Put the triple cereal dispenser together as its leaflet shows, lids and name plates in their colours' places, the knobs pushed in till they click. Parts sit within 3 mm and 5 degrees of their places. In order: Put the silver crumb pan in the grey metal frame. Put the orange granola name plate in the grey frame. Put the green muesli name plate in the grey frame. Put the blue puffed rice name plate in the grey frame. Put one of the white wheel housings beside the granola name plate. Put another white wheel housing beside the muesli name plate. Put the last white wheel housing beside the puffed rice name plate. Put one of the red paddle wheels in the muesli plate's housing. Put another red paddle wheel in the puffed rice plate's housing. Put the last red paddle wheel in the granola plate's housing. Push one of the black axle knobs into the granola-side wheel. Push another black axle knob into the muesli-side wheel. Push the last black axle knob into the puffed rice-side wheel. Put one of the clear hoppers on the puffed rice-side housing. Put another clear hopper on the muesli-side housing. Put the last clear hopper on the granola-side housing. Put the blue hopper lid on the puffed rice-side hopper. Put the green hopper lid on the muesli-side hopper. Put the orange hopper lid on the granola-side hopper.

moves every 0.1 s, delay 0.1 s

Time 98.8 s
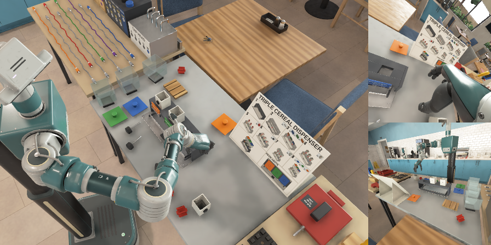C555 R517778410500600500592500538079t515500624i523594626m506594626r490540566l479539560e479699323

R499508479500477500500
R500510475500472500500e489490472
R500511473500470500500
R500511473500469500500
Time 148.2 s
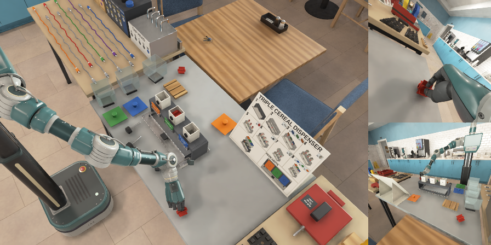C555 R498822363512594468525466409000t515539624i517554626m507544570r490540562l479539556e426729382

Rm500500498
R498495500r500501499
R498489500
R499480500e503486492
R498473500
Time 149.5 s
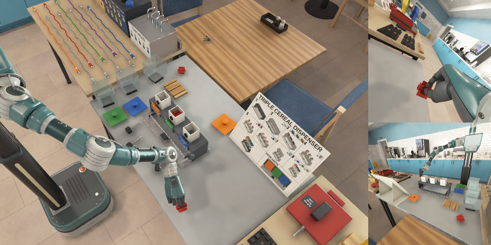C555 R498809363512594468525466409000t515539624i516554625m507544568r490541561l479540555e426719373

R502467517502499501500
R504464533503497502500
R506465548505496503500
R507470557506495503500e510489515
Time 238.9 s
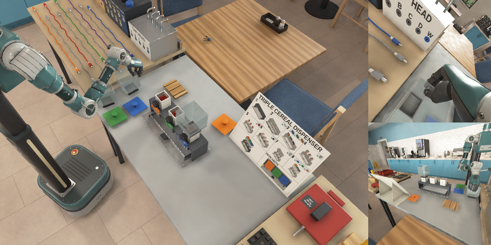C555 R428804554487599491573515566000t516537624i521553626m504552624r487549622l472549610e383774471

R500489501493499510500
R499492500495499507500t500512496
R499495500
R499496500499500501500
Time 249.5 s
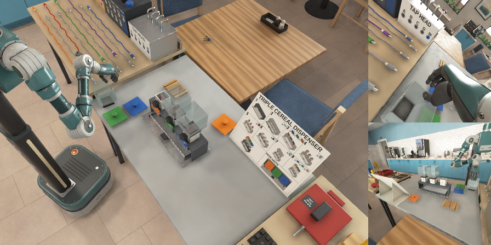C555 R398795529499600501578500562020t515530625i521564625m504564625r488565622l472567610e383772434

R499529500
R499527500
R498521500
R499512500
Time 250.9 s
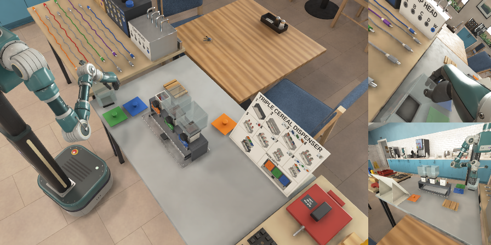C555 R398807529499600501579500562005t515538625i521558625m504558625r487555621l472557610e380773431

Rt500501499i500495500m500496500r500497500
R499499500499500501500i500500499m500495500
R499497500497499503500t500506498i500497499m500501500r500497500l500498500
R500493501495499507500t500511497i500496498m500501499
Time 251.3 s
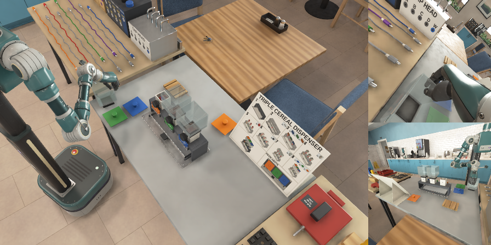C555 R398806529498600500578501562001t515538625i521555626m504552625r487551622l472553610e381773432

R502490502493499510500t501515496i499493498m500500499
R502488502492499512500i499492497r500498499
R502487502491499513500
R501488502492499512500m501498499e515498519
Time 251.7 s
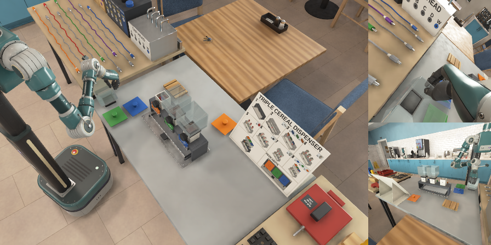C555 R398803529485598490576518562000t516541625i521556626m504554625r487550622l472552610e385773439

R500490502494499509500r501498499
R499494500497499505500
hold
R499498499
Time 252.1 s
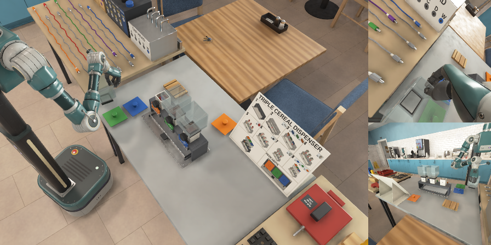C555 R398800530475595483573530562000t516541625i521556626m504554625r488550622l472552610e388772443

R499499500499500500500
hold
hold
hold
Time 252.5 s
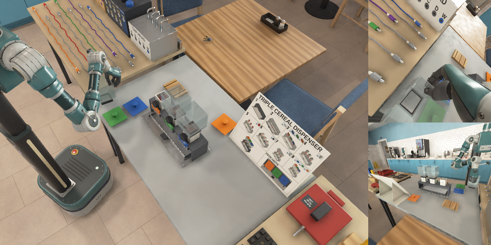C555 R398800530475595483572531562000t516541625i521556626m504554625r488550622l472552610e389772444

hold
R499488499
R500474499
R507457498
R517447495
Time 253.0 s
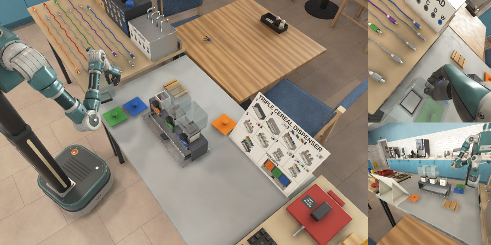C555 R398793529475595483573531562000t516541625i521556626m504554625r488550622l472552610e391771446

R534449489500499500500e539477502
R549457484501498500500e555459482
R560467480501498499500e557447467
R564472479501498499500e541454469
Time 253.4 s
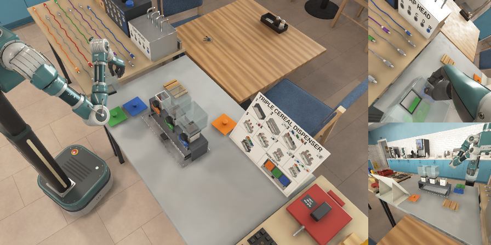C555 R414775525475595483572530563000t516541625i521556626m504554625r488550622l472552610e409758442

R564475480501498499500e525466477
R564476481501497500500
R564476480501497499500t500512496
R565476479501498499500
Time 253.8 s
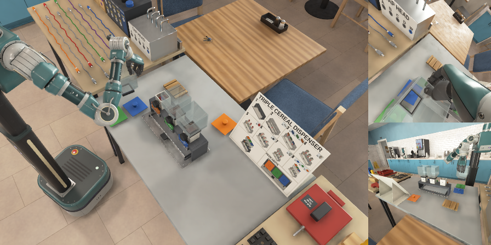C555 R437767518477596484570528566000t516541625i521556626m504554625r488550622l472552610e417748436

R565476479501498498500
R564477479501498499500
R561480480501498499500
R555485482501498499500
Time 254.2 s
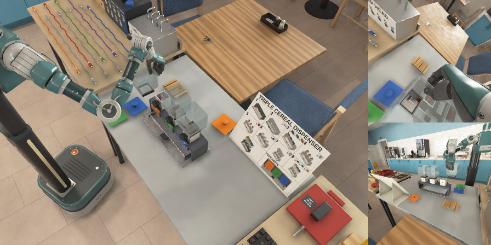C555 R467757510478596485568527569000t516541625i521556626m504554625r488550622l472552610e424736435

R540496487
R524506491
R509511496500500499500
R502509499
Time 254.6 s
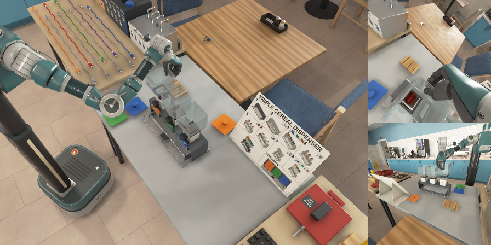C555 R482757505479597485567525570000t516541625i521556626m504554625r488550622l472552610e426733437

hold
R498501500
hold
hold
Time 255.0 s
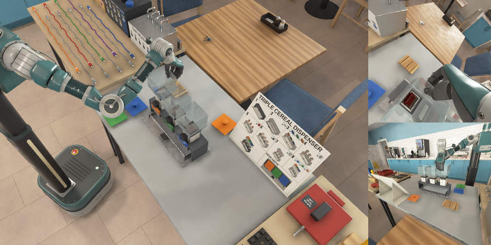C555 R482759505479597485567525570000t516541625i521556626m504554625r488550622l472552610e426734437

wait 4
R497498500
hold
hold
hold
R498505499499499499500
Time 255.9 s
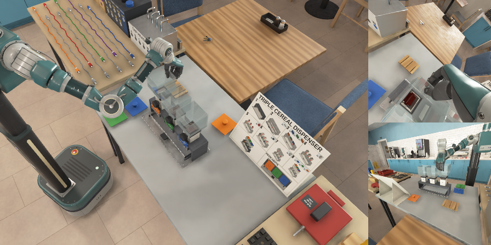C555 R482759505479597485567525570000t516541625i521556626m504554625r488550622l472552610e426734437

R498510499
R498513499
R498511500
R498509500
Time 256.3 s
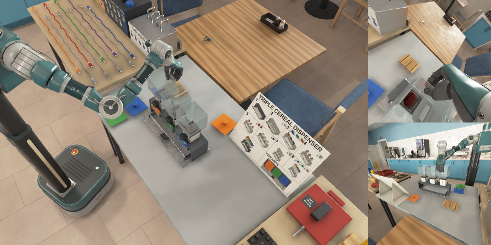C555 R482763505480597485566525571000t516541625i521556626m504554625r488550622l472552610e425735436

R498506500
hold
hold
hold
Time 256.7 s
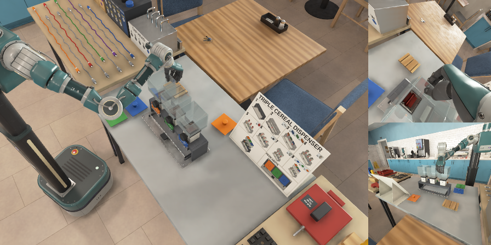C555 R482765505481597485566525571000t516541625i521556626m504554625r488550622l472552610e424736436

R499500500t499506498i500496499r500499500
Rt500499500i500499500m500499500r500499500
Ri500501500m500501500r500501500l500501500
R498500499t500499500i500502500m500502500r500502500l500502500
Rt500499500i500503500m500503500r500503500l500503500
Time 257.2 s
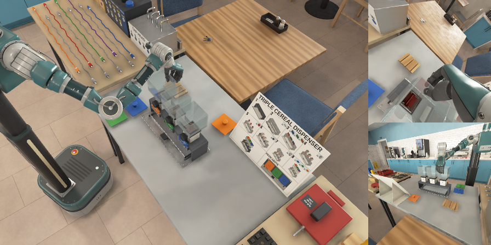C555 R482765505480597485566525571002t516539625i521557626m504555625r488550622l472552610e424736436

Rt500498500i500503500m500504500r500504500l500504500
Rt500491499i500508499m500509500r500511500l500511500
Rt499490499m500509500r500509499l500512500
Ri500505500r500509500
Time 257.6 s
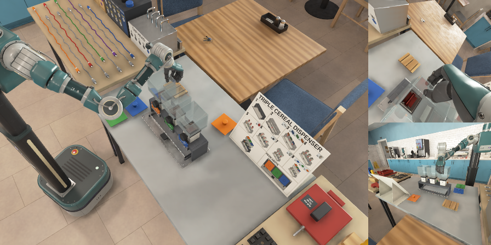C555 R482766505480597484566525571013t516534625i521563625m504561625r488558622l472560610e424736436

Rr500506500l501506500
hold
hold
R498494500
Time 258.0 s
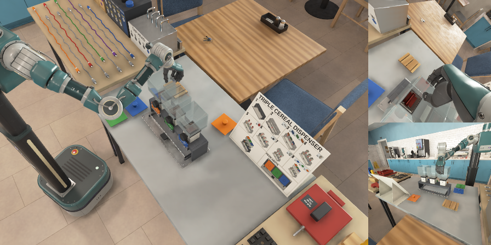C555 R482766505480597484566525571023t515528624i521566626m504566625r488565622l473568610e424736436

R498484500
R498471500t500494500i500505499m500505500r500506500l500505500
R499460500t500489500i500511499m500511500r500511500l500511500
R489459501501503499500t500489500i500511500m500511501r500511500
